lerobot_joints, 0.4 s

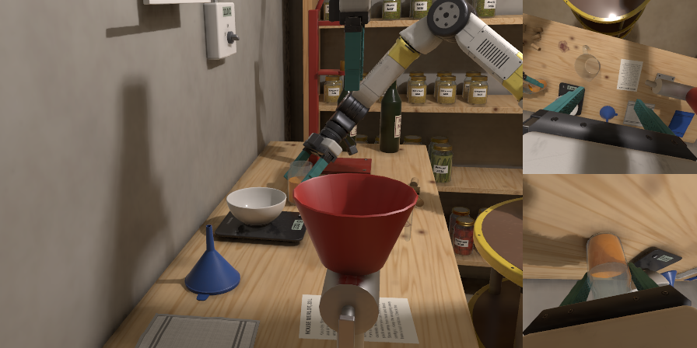R joints 32 42 9 96 59 33 -118, 726 -275 68, 55 47 -69, -64 76 0, 76. L joints -8 13 2 77 -10 92 10, 550 143 412, 0 0 -100, 0 100 0, 110. Camera 498 1100 548, 22 -92 -31, -97 -22 -3
{"right_j1.pos": 32.1, "right_j2.pos": 42.3, "right_j3.pos": 9.3, "right_j4.pos": 95.9, "right_j5.pos": 58.7, "right_j6.pos": 33.2, "right_j7.pos": -117.7, "right_grip.pos": 69, "left_j1.pos": -7.9, "left_j2.pos": 12.8, "left_j3.pos": 2.0, "left_j4.pos": 77.2, "left_j5.pos": -9.5, "left_j6.pos": 91.5, "left_j7.pos": 9.8, "left_grip.pos": 100}

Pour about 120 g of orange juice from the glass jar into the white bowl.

{"right_j1.pos": 32.1, "right_j2.pos": 42.3, "right_j3.pos": 9.1, "right_j4.pos": 95.8, "right_j5.pos": 58.5, "right_j6.pos": 33.4, "right_j7.pos": -117.4, "right_grip.pos": 60, "left_j1.pos": -8.0, "left_j2.pos": 12.8, "left_j3.pos": 2.0, "left_j4.pos": 77.2, "left_j5.pos": -9.5, "left_j6.pos": 91.5, "left_j7.pos": 9.9, "left_grip.pos": 100}
